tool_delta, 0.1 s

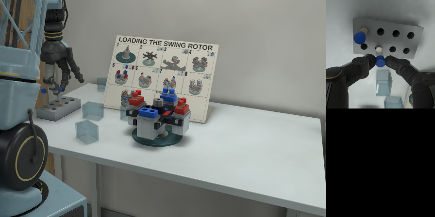R -364 406 1246, 2 100 5, 31 -5 95, 13, tips 0 -20 175, 30 111 167, 0 17 177, -30 105 172. Base. Camera 514, 1 36 93, 100 -3 0

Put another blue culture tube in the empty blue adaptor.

R500500497500500500487t500505499i500492505m500492497r500503498
